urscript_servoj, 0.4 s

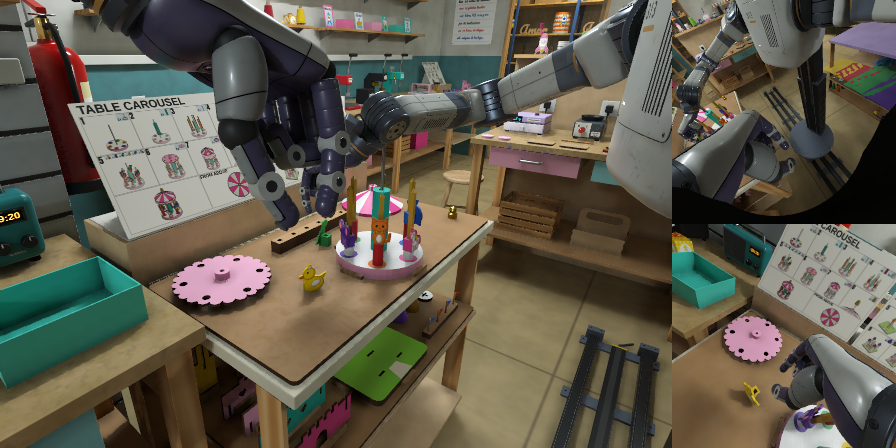R joints 54 47 -70 109 31 -66 81, 582 -164 183, 8 24 -97, 98 -21 3, 11, tips 15 28 124, 15 65 125, 6 44 75, -10 40 66, -22 39 59. L joints 98 63 -91 94 134 -109 -73, 401 318 385, -29 17 -94, 50 87 0, 6, tips 15 -32 124, 15 -62 125, 7 -43 74, -10 -40 66, -21 -39 59. Torso joints 804. Base. Camera 307 540 471, 29 -87 -39, -95 -32 0
servoj([0.9462, 0.8266, -1.2151, 1.9050, 0.5475, -1.1599, 1.4114]) # right
rq_move(226) # right
set_thumb([0.015, 0.028, 0.124]) # right
set_index([0.015, 0.065, 0.125]) # right
set_middle([0.006, 0.044, 0.075]) # right
set_ring([-0.010, 0.040, 0.066]) # right
set_little([-0.022, 0.039, 0.059]) # right
servoj([1.7162, 1.0966, -1.5926, 1.6426, 2.3463, -1.9067, -1.2694]) # left
rq_move(239) # left
set_thumb([0.015, -0.032, 0.124]) # left
set_index([0.015, -0.062, 0.125]) # left
set_middle([0.007, -0.043, 0.074]) # left
set_ring([-0.010, -0.040, 0.066]) # left
set_little([-0.021, -0.039, 0.059]) # left
set_torso([0.804])
set_base([0.000, 0.000, 0.0000])

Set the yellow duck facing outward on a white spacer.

servoj([0.8145, 0.6258, -1.2546, 1.8214, 0.2386, -1.5516, 1.8723]) # right
rq_move(225) # right
set_thumb([0.014, 0.028, 0.124]) # right
set_index([0.015, 0.066, 0.125]) # right
set_little([-0.021, 0.039, 0.059]) # right
set_thumb([0.015, -0.031, 0.124]) # left
set_middle([0.006, -0.044, 0.074]) # left
set_little([-0.022, -0.039, 0.059]) # left
set_base([0.000, 0.000, 0.0001])
